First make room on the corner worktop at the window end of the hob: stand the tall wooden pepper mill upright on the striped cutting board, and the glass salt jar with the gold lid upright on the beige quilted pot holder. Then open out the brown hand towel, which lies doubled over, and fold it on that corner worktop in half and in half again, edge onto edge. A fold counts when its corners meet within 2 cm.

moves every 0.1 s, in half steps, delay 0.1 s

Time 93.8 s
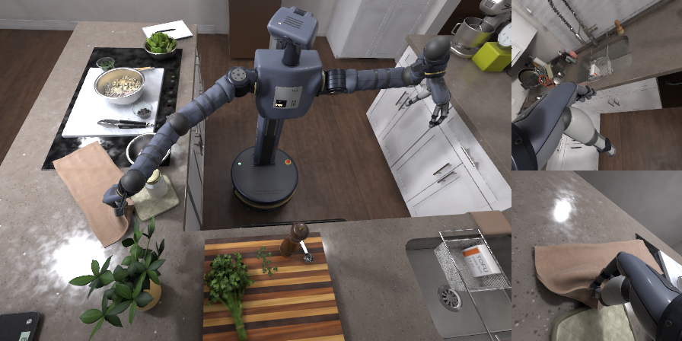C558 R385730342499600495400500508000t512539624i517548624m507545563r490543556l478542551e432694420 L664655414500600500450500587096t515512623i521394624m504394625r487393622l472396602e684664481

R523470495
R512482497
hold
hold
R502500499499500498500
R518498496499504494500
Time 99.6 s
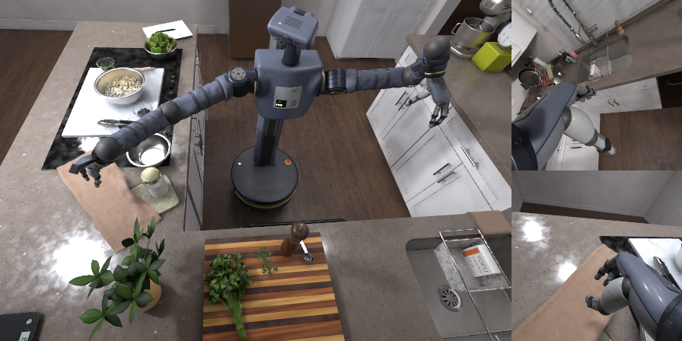C558 R363706358483594471413500550019t515523624i515571625m507543574r490540566l479539560e424688429 L664655414500600500450500587096t515512623i521394624m504394625r487393622l472396602e684664481

hold
hold
R482508513497502502500e486498520
R461518528493504504500e477506540
R439526546488506507500
R428532555486508508500
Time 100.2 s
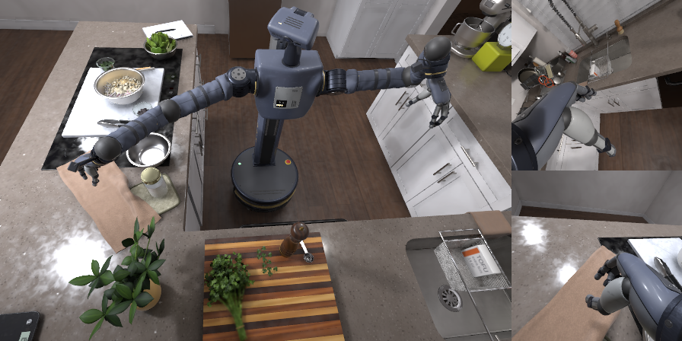C558 R359707360481593469414499551019t515523624i515571625m507543574r490540566l479539560e422688433 L664656414500600500450500587096t515512623i521394624m504394625r487393622l472396602e684664481

R421534562485510509500
R419536563484508512500
R419536563484508512500
R419536563485508509500
R419536563485510509500
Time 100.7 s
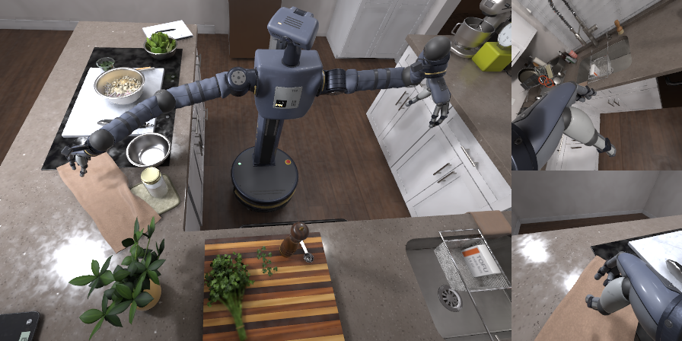C558 R338716376469586459418498558019t515523624i515571625m507543574r490540566l479539560e414690450 L664655414500600500450500587096t515512623i521394624m504394625r487393622l472396602e684664481

R420536561484510512500
R422536560484508512500
R426534559486508511500
R439528549489506509500
R455520537491506505500
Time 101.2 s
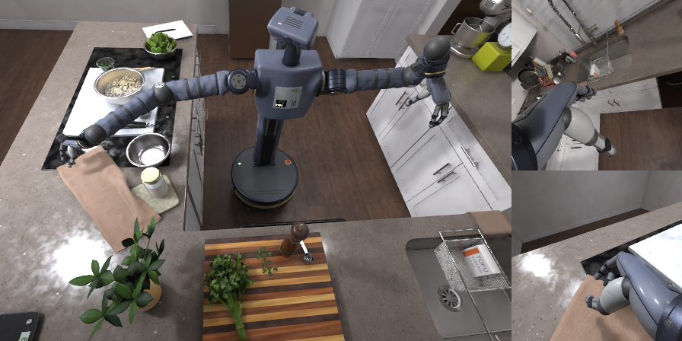C558 R316726392458575450423500564019t515523624i515571625m507543574r490540566l479539560e411688459 L664655414500600500450500587096t515512623i521394624m504394625r487393622l472396602e684664481

R476512519
R493504507
R500500500501500502500
hold
hold
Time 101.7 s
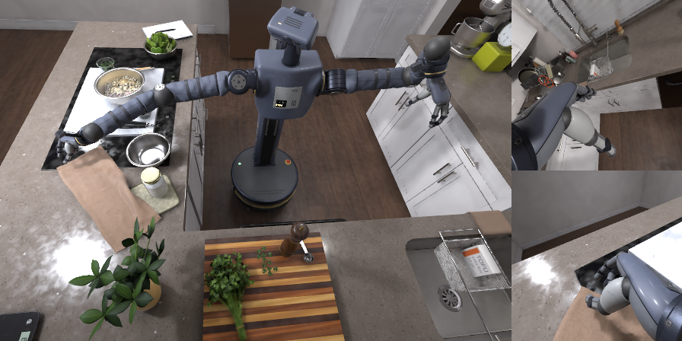C558 R310728397454572448425500566019t515523624i515571625m507543574r490540566l479539560e412690458 L664655414500600500450500587096t515512623i521394624m504394625r487393622l472396602e684664481

R503514498
R507526496
R509530495
R508526498
R504516500
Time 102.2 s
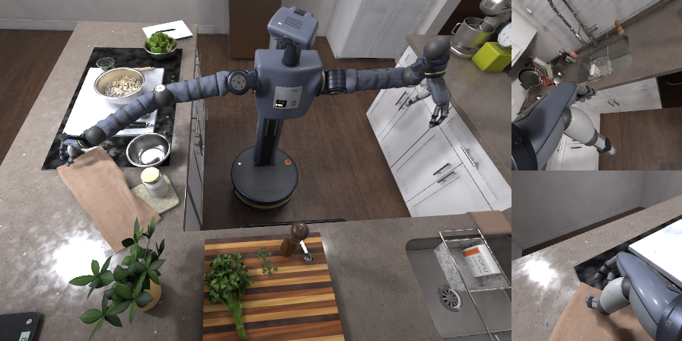C558 R311733396454572448425500566019t515523624i515571625m507543574r490540566l479539560e412692458 L664655414500600500450500587096t515512623i521394624m504394625r487393622l472396602e684664481

hold
hold
hold
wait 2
R500504500
R502508499498500501500
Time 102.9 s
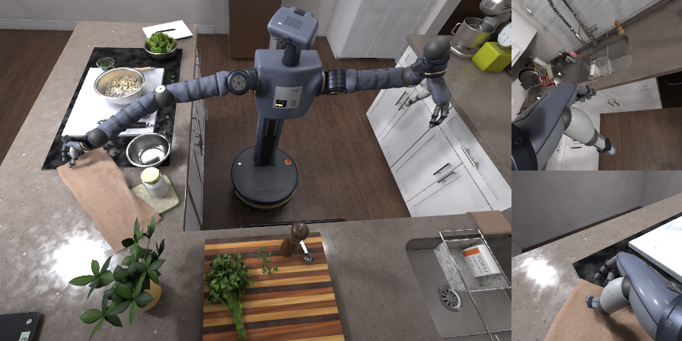C558 R311735396454572448425500566019t515523624i515571625m507543574r490540566l479539560e412692458 L664655414500600500450500587096t515512623i521394624m504394625r487393622l472396602e684664481

R502512499
R500512500
R500512500
R500512500
R500516500i500499501
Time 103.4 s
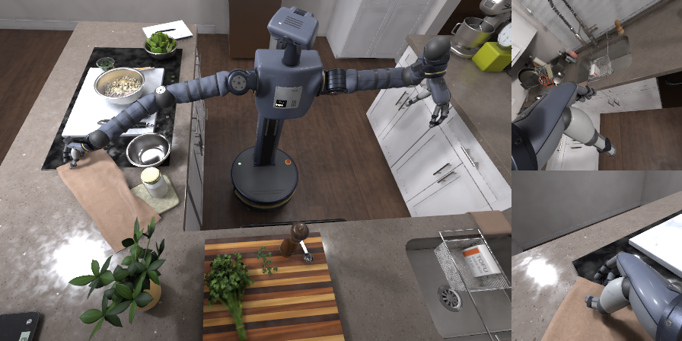C558 R311737396454571447425500566019t516523624i515571625m507543574r490540566l479539560e412693458 L664656414500600500450500587096t515512623i521394624m504394625r487393622l472396602e684664481

R497502499t498501501
R499502498
Rt497501500
hold
hold
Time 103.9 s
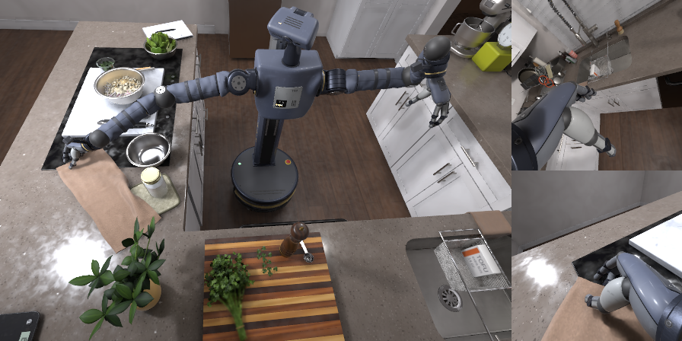C558 R311737396454571447425500566018t516523625i515570626m507543574r490540566l479539560e412693458 L664656414500600500450500587096t515512623i521394624m504394625r487393622l472396602e684664481

Rt497501500
Ri500499499
R500502500
Rt497504499i500496499
Rt499506499i500496500
Rt499506500
Ri500497500
Rt499505500i500496500
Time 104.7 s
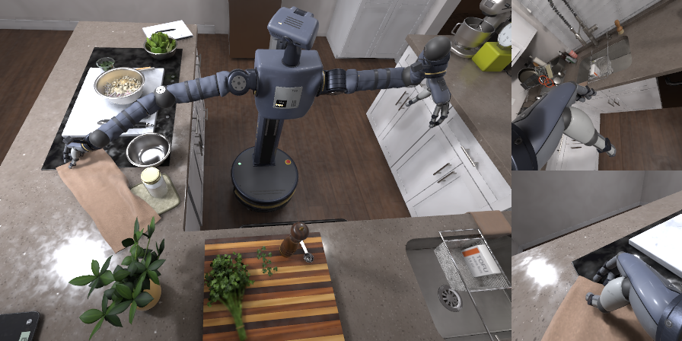C558 R312737396454571447425500566012t516527624i515566625m507543574r490540566l479539560e412693458 L664656414500600500450500587096t515512623i521394624m504394625r487393622l472396602e684664481

Rt498506499
Rt498506499i500496500
Rt498506499i500496500
Ri500496500
Rt498504500i500496500
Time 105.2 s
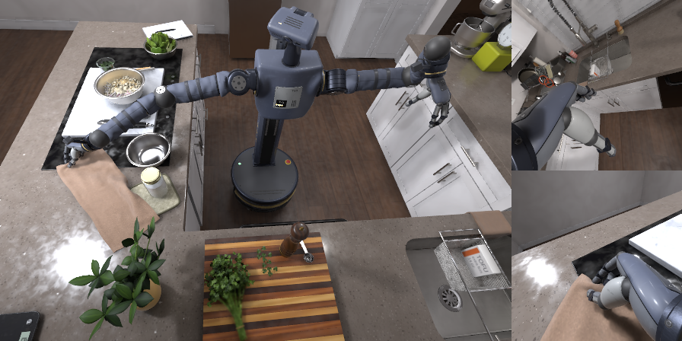C558 R312737396454572447425500566003t517534624i515560625m507543574r490540566l479539560e412693458 L664655414500600500450500587096t515512623i521394624m504394625r487393622l472396602e684664481

Ri501495500
Rt499505500i501495500
Rt499506500i501494500
Rt499507499i501493499
Rt499503499i501491498
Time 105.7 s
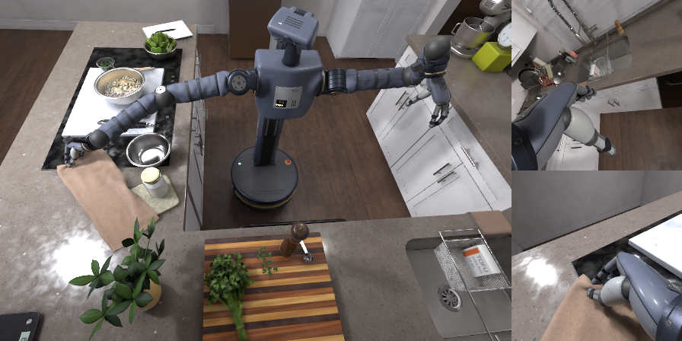C558 R311737396454572448425500566001t516535626i516558627m507543574r490540566l479539560e412692458 L664656414500600500450500587096t515512623i521394624m504394625r487393622l472396602e684664481

Rt499512496i501488496m500500499l500501499
Rt500521493i503481493m500500497r500500497l501500498
Rt501527490i504477490l501500497
Rm500500497r500500497l501500497
Rm500500497r500500497
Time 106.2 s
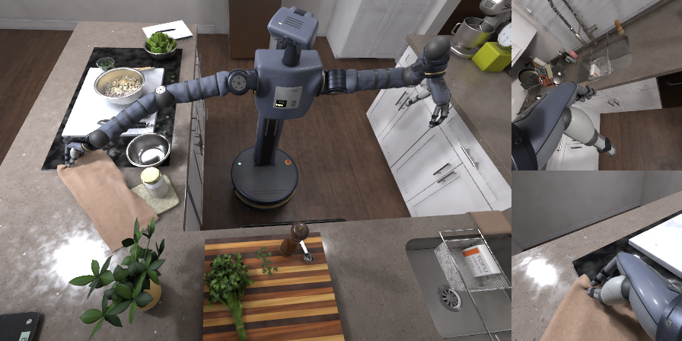C558 R312737396454572448425500566000t517537625i517553626m507543572r490540563l479539557e412692458 L664656414500600500450500587096t515512623i521394624m504394625r487393622l472396602e684664481

Rm500500497r500500497l501500498
Rm500500497r500500497l500500498
Rm500500497r500500497l500500498
Rm500500497l500500498
R499500498m500500497r500501498l500501498
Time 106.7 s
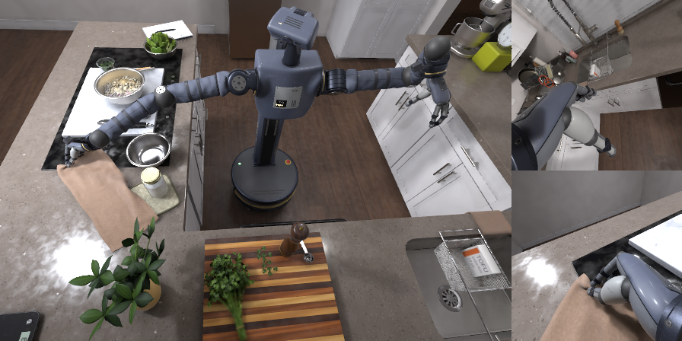C558 R312737396454572448425500566000t517537625i517552626m507543567r490540559l479539554e412692458 L664656414500600500450500587096t515512623i521394624m504394625r487393622l472396602e684664481

R506486491
R514470484m500501498l500501499
R521454480r499501499l500501499
R526446477m500501499
R525448475m500501499r500501499l500501499
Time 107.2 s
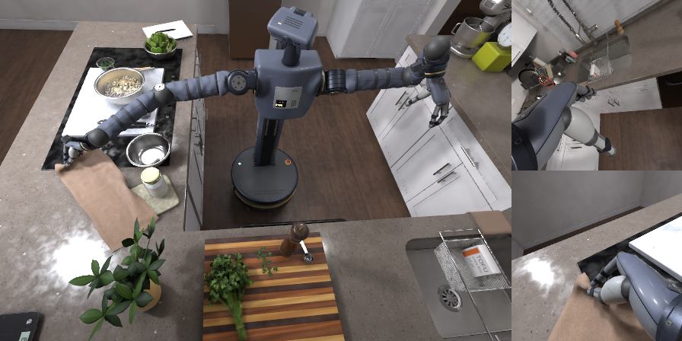C558 R315730392454572448425500566000t517537625i517552626m507544563r490541557l478541552e411690459 L664655414500600500450500587096t515512623i521394624m504394625r487393622l472396602e684664481

R520454479r500501499
R512472485r500502499
R504490495
hold
hold
hold
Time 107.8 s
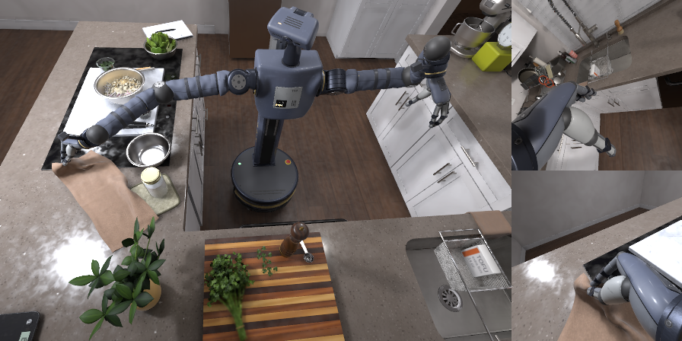C558 R318722389454572448425500566000t517537625i517552626m507545563r490543556l478542551e411688459 L664655414500600500450500587096t515512623i521394624m504394625r487393622l472396602e684664481

hold
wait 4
R515486486499498498500
R531470470498498497500
R545454454498500497500
R553448442498500497500
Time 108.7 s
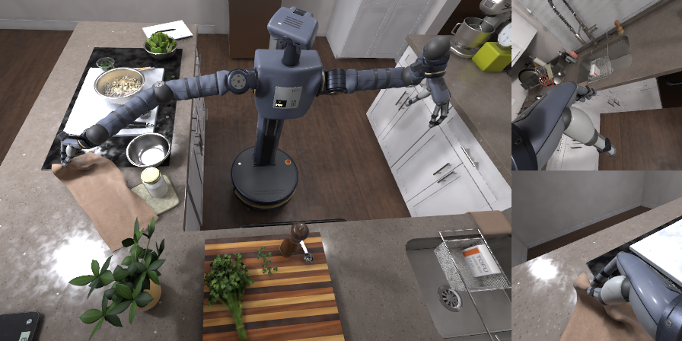C558 R323718385455572447424502565000t517537625i517552626m507545563r490543556l478542551e411688459 L664655414500600500450500587096t515512623i521394624m504394625r487393622l472396602e684664481

R557442437495498496500t500526489i503477489
R559442436495498496500
R560444437495500496500
R561446435495498496500
R561450435495498496500
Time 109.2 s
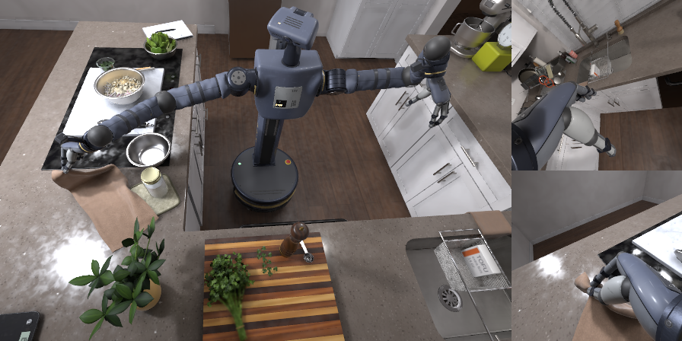C558 R340701366459571443424508564000t517537625i518552626m507545563r490543556l478542551e416691444 L664655414500600500450500587096t515512623i521394624m504394625r487393622l472396602e684664481

R561456435495498496500
R561462435495500496500
R561466435495500496500
R563466434495498496500e536478440
R561472435497498495500e539472448
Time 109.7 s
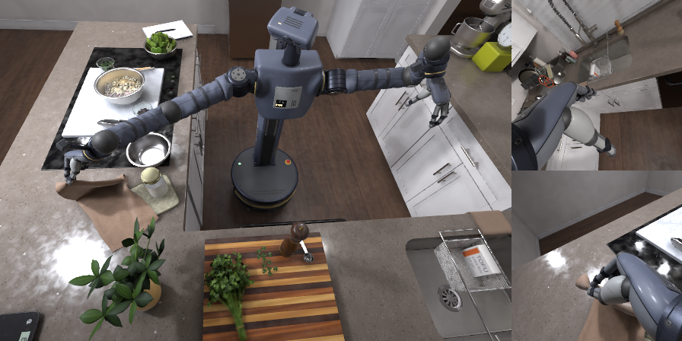C558 R355692350463571440424513563000t517537625i518552626m507545563r490543556l478542551e423689431 L664655414500600500450500587096t515512623i521394624m504394625r487393622l472396602e684664481

R557498440495498496500
R553528444495498496500
R545552451495498496500
R540564454494498494500
R539568457494498494500
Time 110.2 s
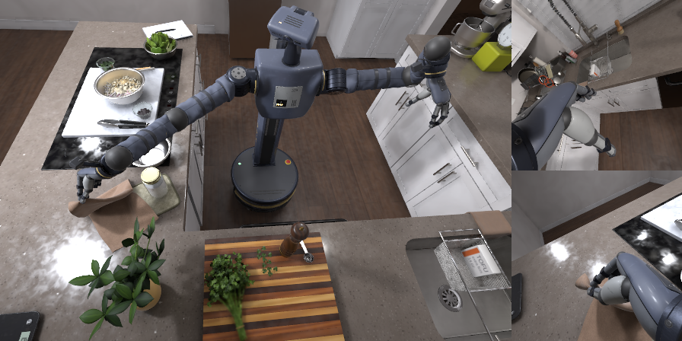C558 R370697335466570437423519561000t517537625i518552626m507545563r490543556l478542551e432687420 L664656414500600500450500587096t515512623i521394624m504394625r487393622l472396602e685664482

R539566460497500495500
R539564460497500495500
R535562462495498496500
R531560467
R527558472499500498500
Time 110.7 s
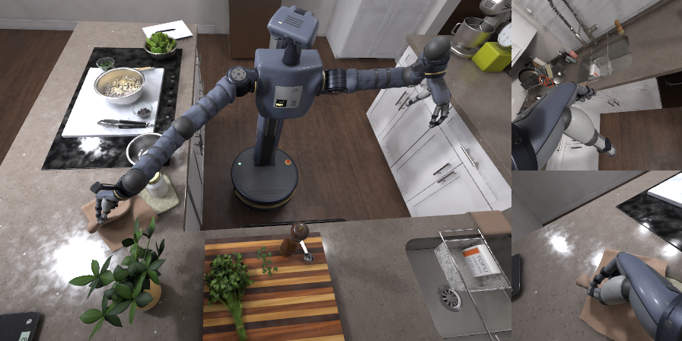C558 R380714324470568434424524560000t517537625i518552626m507545563r490543556l478542551e438694415 L664656414500600500450500587096t515512623i521394624m504394625r487393622l472396602e684664481

R525554475499500498500
R523552476
R521548478499498498500
R521542480
R512526488
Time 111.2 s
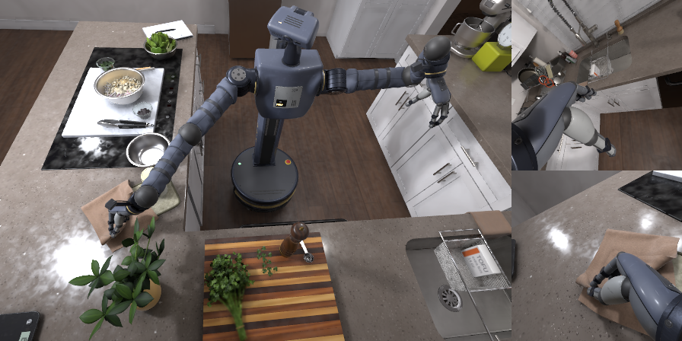C558 R386728317471568433424526559000t517537625i518552626m507545563r490543556l478542551e445697410 L664655414500600500450500587096t515512623i521394624m504394625r487393622l472396602e684664481

hold
hold
hold
Ri503478490
Rt500517493i502487494m500499503r500499502l500499501
Rt499499498i499504499m500498507r500499504l501498505
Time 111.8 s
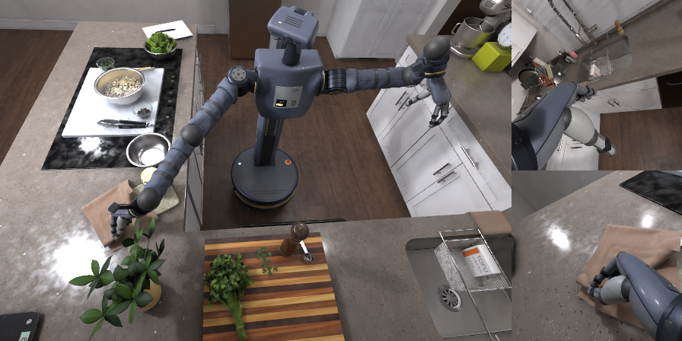C558 R387730316472568433423526559000t517537625i518553626m507545563r490543556l478541551e447698409 L664655414500600500450500587096t515512623i521394624m504394625r487393622l472396602e684664481

Rt498487499i497517500m500499506r500497507
Rt498485500i496518500m500499508r500498507
Ri498514500m500500503l500500502
Rt500495500i500504500m500500502l500500502
Rt500499500m500501502r500500502
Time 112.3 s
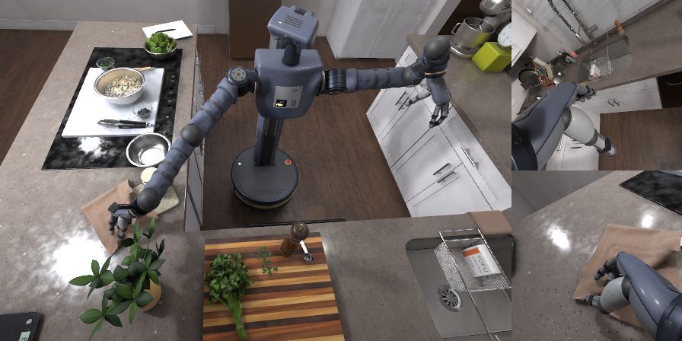C558 R387730316472568433423526559018t515523625i515571625m507543572r490540565l479540556e447698409 L664655414500600500450500587096t515512623i521394624m504394625r487393622l472396602e684664481

Ri500499500l500500502
hold
R499496503
R493478507l501500501
R485460514503498501500
R472458527513486502500
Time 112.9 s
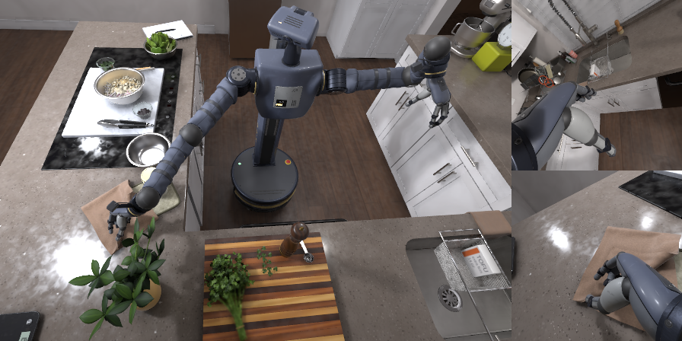C558 R385726318472569433423525559019t515523625i515570626m507544574r490540566l479539559e445697410 L664656414500600500450500587096t515512623i521394624m504394625r487393622l472396602e684664481

R462470537525470503500
R455486542533460504500
R455498542535456504500e455492537
R455506542538454505500
R458506542538454505500
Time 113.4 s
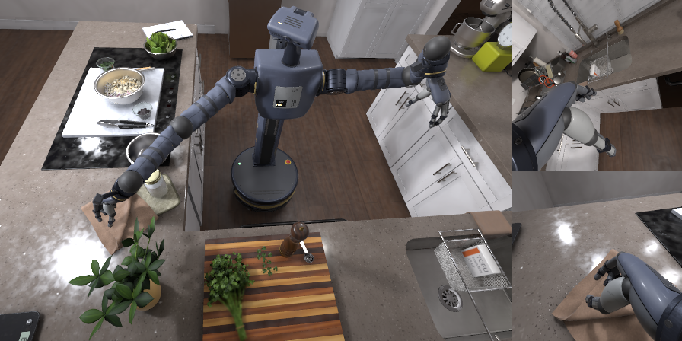C558 R376723328488584447408510537019t515523625i515570626m507544574r490540566l479539559e436696417 L664656414500600500450500587096t515512623i521394624m504394625r487393622l472396602e684664481

R460504538535456504500
R464504536533460504500
R471504529526468505500
R479504520519476505500
R490502511511488503500
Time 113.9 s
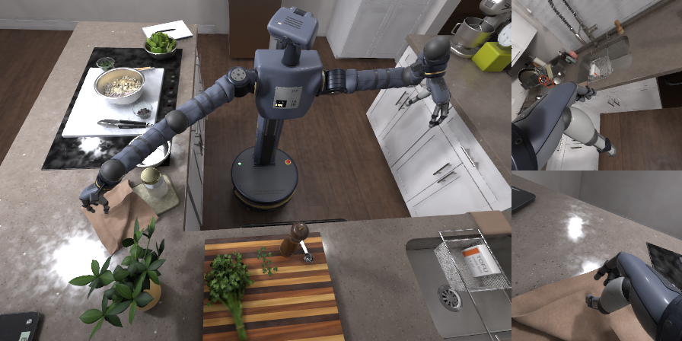C558 R367725338500596472400500502019t515523625i515570626m507544574r490540566l479539559e431691421 L664655414500600500450500587096t515512623i521394624m504394625r487393622l472396602e684664481

R496500505504496500500
hold
hold
R503518498498502501500t500498500i500502500
R504534495
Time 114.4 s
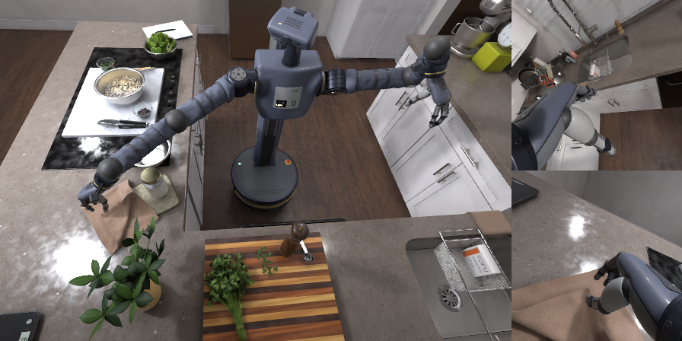C558 R367726339500597474400500501019t515523625i515571626m507544574r490540566l479539559e431692421 L664655414500600500450500587096t515512623i521394624m504394625r487393622l472396602e684664481

R502540496497502499500
R502538496497502499500
R502524499
hold
hold
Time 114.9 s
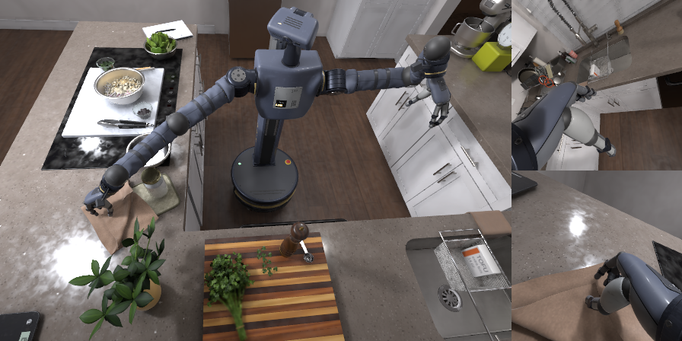C558 R367734338500596473400500502022t515521625i515572626m507544574r490540566l479539559e431695422 L664655414500600500450500587096t515512623i521394624m504394625r487393622l472396602e684664481

R502500499
R500504500
R500510500
R500512500
R500512500
R500510500
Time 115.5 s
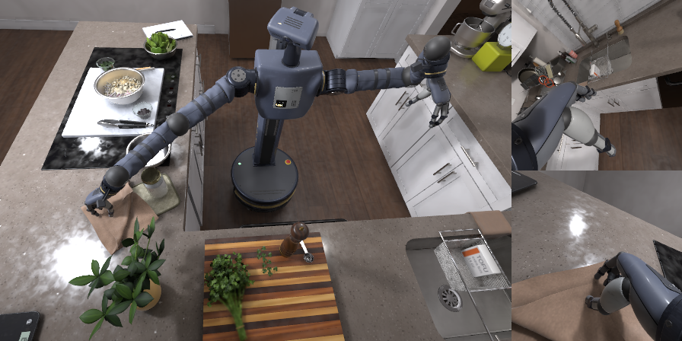C558 R367736338500596473400500502022t515521625i515572626m507544574r490540566l479539559e431696422 L664655414500600500450500587096t515512623i521394624m504394625r487393622l472396602e684664481

R500512500
R500514500
R499500498
R499500498
hold
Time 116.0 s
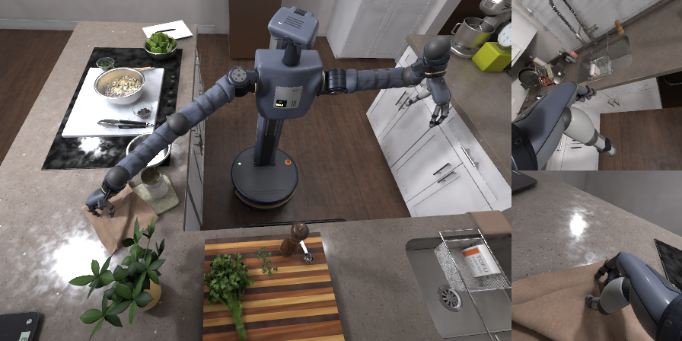C558 R367736338500596472400500502021t515522624i515572626m507544574r490540566l479539559e432696422 L664656414500600500450500587096t515512623i521394624m504394625r487393622l472396602e684664481

hold
hold
hold
R499502498
R500500500t500504500i500495500
R500500500t500505500i500494500
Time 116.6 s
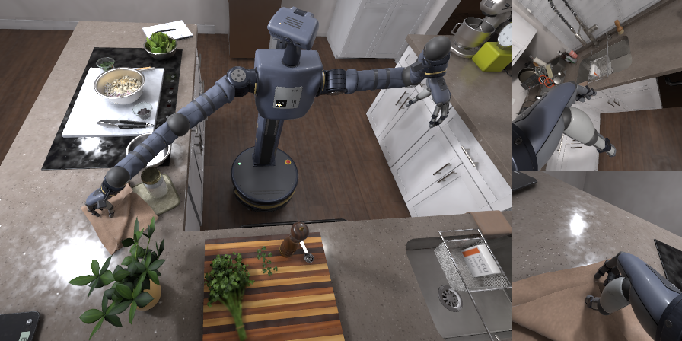C558 R367736338500596473400500502021t515522624i515572626m507544574r490540566l479539559e432696422 L664655414500600500450500587096t515512623i521394624m504394625r487393622l472396602e684664481

Rt500505500i500494500
Rt500505500i500494500
Rt500505500i500494500
Rt499505500i500493500
Rt499505500i500493500
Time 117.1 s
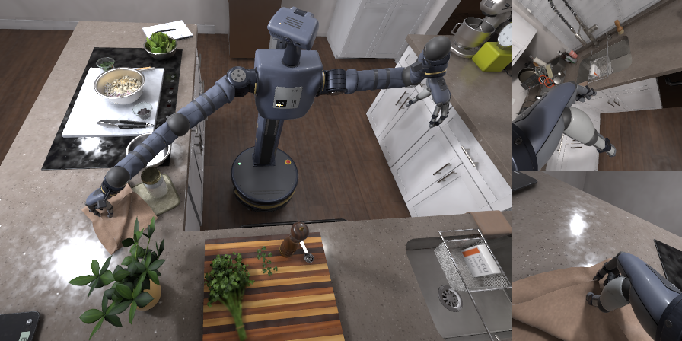C558 R367736338500596473400500502010t516528625i515563626m507544574r490540566l479539559e432696422 L664655414500600500450500587096t515512623i521394624m504394625r487393622l472396602e684664481

Rt500505500i501493500
Rt500506499i501492499
Rt500507499i501492499
Ri501493499
Rt499506499i501493498
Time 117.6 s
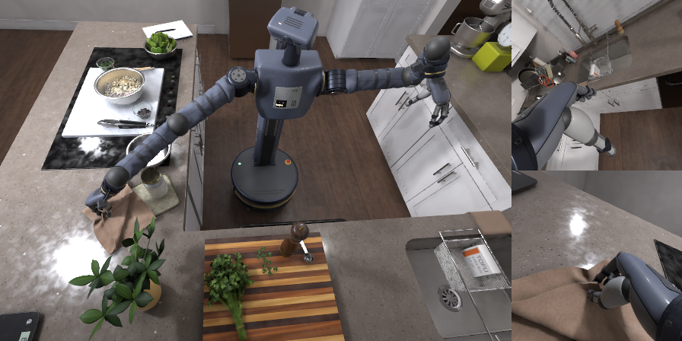C558 R367736338500596473400500502001t516533625i516555626m507544574r490540566l479539559e432696422 L664655414500600500450500587096t515512623i521394624m504394625r487393622l472396602e684664481

hold
Rt500514496i502486495m500500498r500500498l500500499
Rt501521492i504479491m500500497r500500497l500500497
Rt502524491i505476489m500500497r500500497
Rm500500497r500500497l501500497
Rm500500497r500500497
Rm500500497r500500497l500500498
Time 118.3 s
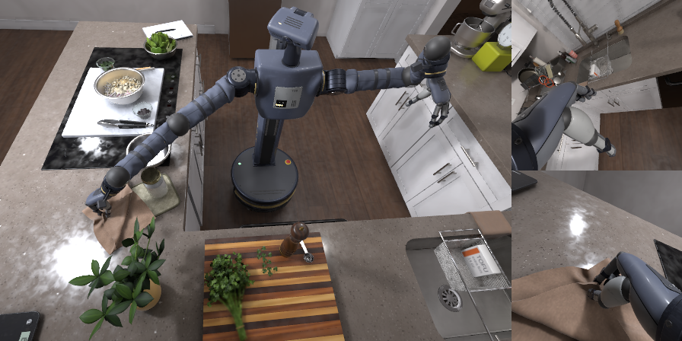C558 R367736338500596473400500502000t516534625i517552626m507544571r490540563l479540556e432696422 L664655414500600500450500587096t515512623i521394624m504394625r487393622l472396602e684664481

Rm500500497r500500497l500500498
Rm500500497r500500497l500500498
R500500500m500500497l500501498
R509488499m500500497r500501498l500501498
R519476500
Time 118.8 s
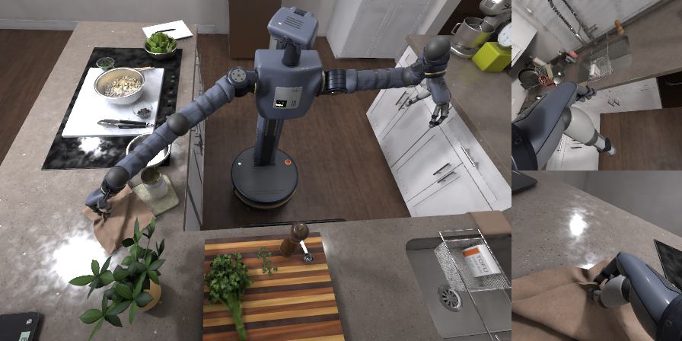C558 R367736338500596473400500502000t516534625i517552626m507544566r491540558l479540553e432696422 L664655414500600500450500587096t515512623i521394624m504394625r487393622l472396602e684664481

R528464499m500501498l500501499
R532460502r499501499
R531460500
R525468499r499501499
R513482499r500502499
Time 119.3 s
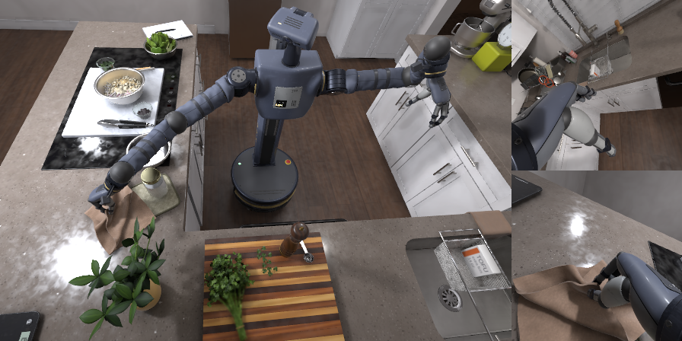C558 R374727338499596473400500502000t516534625i517552626m507545563r490541557l478541551e429697425 L664655414500600500450500587096t515512623i521394624m504394625r487393622l472396602e684664481

hold
hold
R498502501
R491510501
R482520502
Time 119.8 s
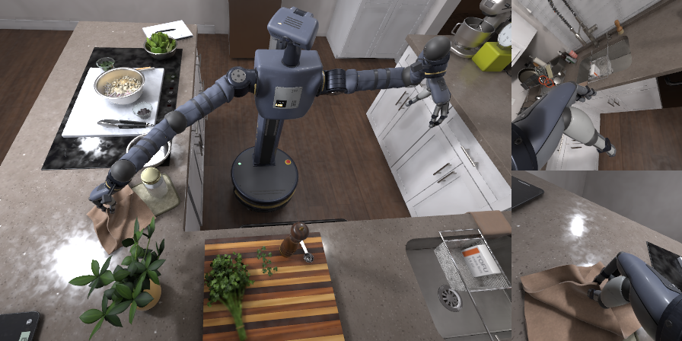C558 R376725338500596473400500502000t516534625i517552626m507545563r490543556l478541551e429696425 L664655414500600500450500587096t515512623i521394624m504394625r487393622l472396602e684664481

R477524500
R475526501
R478526502
R478526502
R478524502
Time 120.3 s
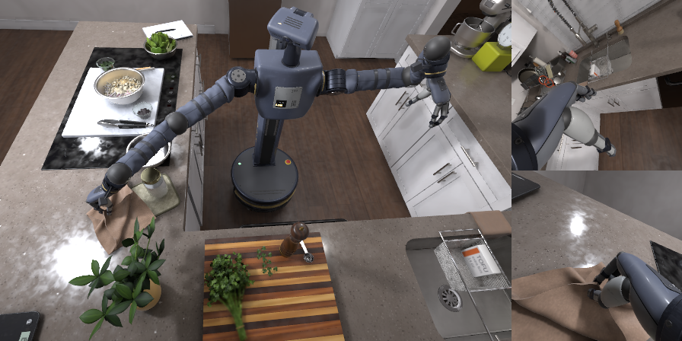C558 R370732338500596473400500502000t516534625i517552626m507545563r490543556l478541551e430697424 L664655414500600500450500587096t515512623i521394624m504394625r487393622l472396602e684664481

R479522501
R487516501t501515494i503487494m500499502r500499502l500500501
Rt500499498i500506499m500498507r500499503l500499503
Rt499487500i498520500m500499507r500498508l501498507
Rt498485500i497521499m500500506r500499505
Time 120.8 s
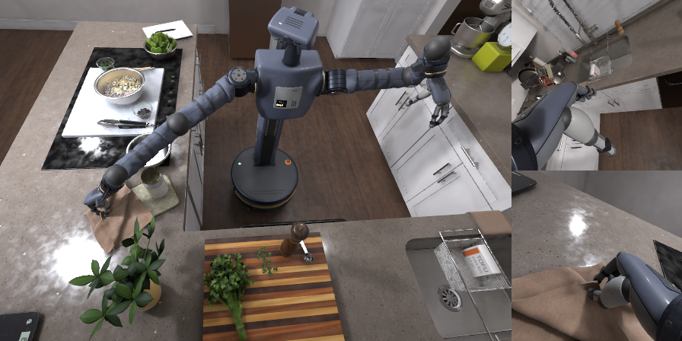C558 R366735338500596472400500502000t517534624i518554626m507544566r490542558l478541552e432696421 L664656414500600500450500587096t515512623i521394624m504394625r487393622l472396602e684664481

Rt498485501i498516500
Rt497487501i499505500m499500502r500500502l500500502
Rt498490500m499500503
Rt498492500i500499500r500500502
Rt498494500m500500502r500500502
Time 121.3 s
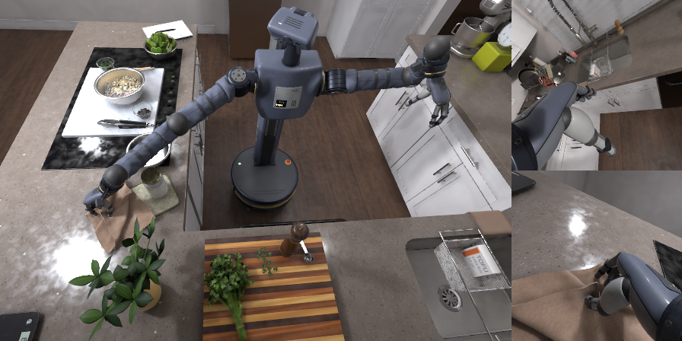C558 R366736338500596472400500502024t516519624i515574625m506543573r490541564l479539559e432696421 L664656414500600500450500587096t515512623i521394624m504394625r487393622l472396602e684664481

Rt498498501i500498500
Rt500508500i501491499m500500499r500500499l500500499
Rt501517498i502484497m500500497r500500497l500500497
R499502498t501520496i502483496m500500497l501500497
R499486498t500512498i501492498m500500497r500500497
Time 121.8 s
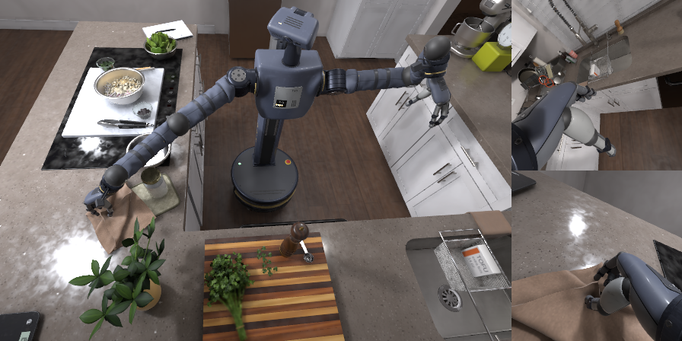C558 R366736338500596472400500502015t516524624i516565624m506543573r490541564l478539558e432696421 L664656414500600500450500587096t515512623i521394624m504394625r487393622l472396602e684664481

R499468498t498487502i498514503m500500502r500500502l500500502
R500458500t498481503i498519503m500500502r500500502l500500502
R503470501498502501500t498485502i498514502m500500502
Rt500497500i500503500m500500502r500500502l500500501
Rt500502500i500499500l500500501
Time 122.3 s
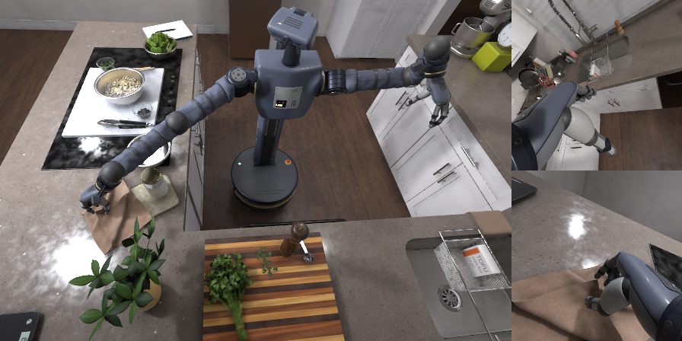C558 R366729338499596472400500503026t514517625i515575625m506543573r490540565l479539558e431693421 L664655414500600500450500587096t515512623i521394624m504394625r487393622l472396602e684664481

hold
R500500500
Rt500501500
R497500502496500498500
R483508503487502494500
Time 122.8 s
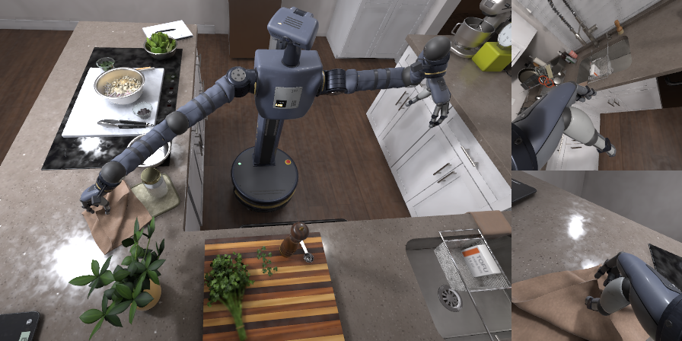C558 R366729338499596472400500503023t515520625i515574625m506543574r490540566l479539559e431693421 L664655414500600500450500587096t515512623i521394624m504394625r487393622l472396602e684664481

R475518506479504489500
R481528507479506489500
R490526506485504491500
R498512501492502495500
R500502500
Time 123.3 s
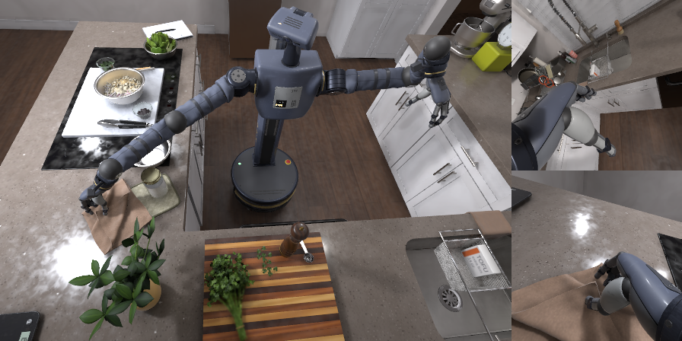C558 R362734339505591459400508505023t515520624i515574625m506543574r490540566l479539559e428697426 L664655414500600500450500587096t515512623i521394624m504394625r487393622l472396602e684664481

hold
hold
R500498500t500505500i500495500
R503496501
R503494501t500505500i500495500
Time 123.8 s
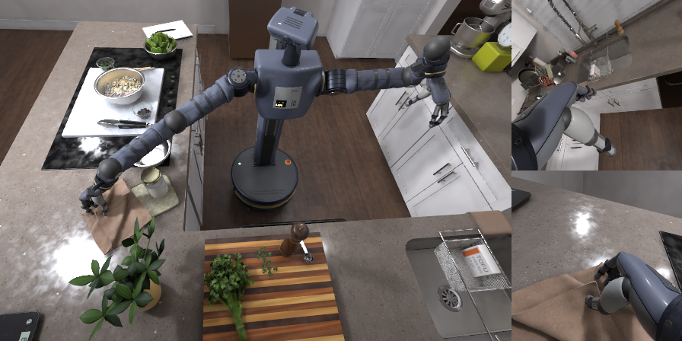C558 R362734339506590458401509506019t515523625i515571625m506543574r490540566l479539559e428697426 L664655414500600500450500587096t515512623i521394624m504394625r487393622l472396602e684664481

R503492501t500505500i500495500
R504490500t500505500i500495500
R504492500t500505500i500495500
Rt500505500i500495500
Rt500504500i500494500
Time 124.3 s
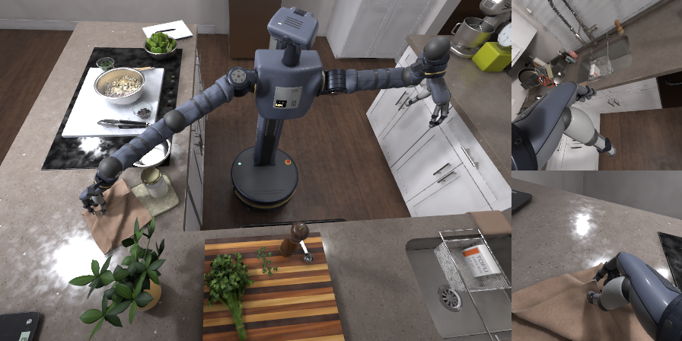C558 R363732339505590458401509506008t515530625i516564626m506543574r490540566l479539559e428697427 L664655414500600500450500587096t515512623i521394624m504394625r487393622l472396602e684664481

Rt500505500i500494500
Rt500505500i501494500
Rt500505500i501494500
Rt500505500i501494500
Rt500505500i501494499
